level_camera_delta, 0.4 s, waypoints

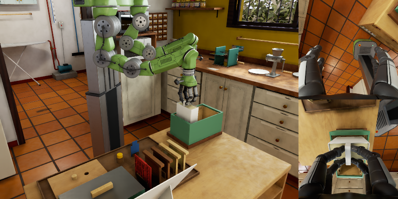R 203 482 1149, 2 100 -4, -57 4 82, 7, tips 18 -12 146, 18 12 145, -18 12 145, -18 -12 146. L 289 469 1631, 0 100 0, -40 0 -92, 126, tips 18 74 147, 18 -74 147, -18 -74 147, -18 74 147. Base. Camera 725, -1 38 93, 100 1 0

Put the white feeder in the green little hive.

R500509500500500500493t500522489i500469482m500468481r500533479 L499500499500500500500 B500500500
